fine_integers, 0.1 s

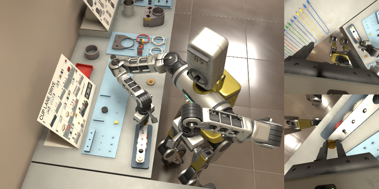R 279 -128 80, 0 0 -100, 95 31 0, 27. L 331 231 474, 0 0 -100, 0 -100 0, 110. Base. Camera 714 584 1482, -30 -50 -81, -85 52 -1
27930,-12762,7993,-18464,-25414,2,2677,33088,23142,47425,-31413,-5,-7,11000,0,0,0

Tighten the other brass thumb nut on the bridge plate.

28056,-12795,7995,-18018,-25732,2,3677,33117,23144,47413,-31414,-4,-2,11000,-8,0,1
